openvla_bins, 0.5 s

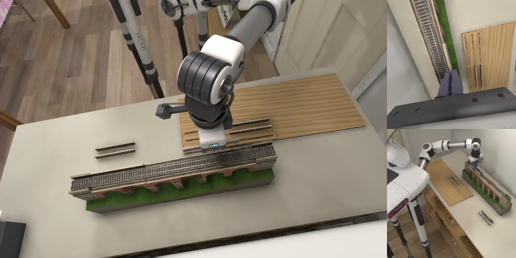R 41 32 513, 11 48 87, -14 -86 49, 4. Base. Camera 670, -12 -47 -87

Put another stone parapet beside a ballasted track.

144 136 133 128 128 128 11 128 128 128
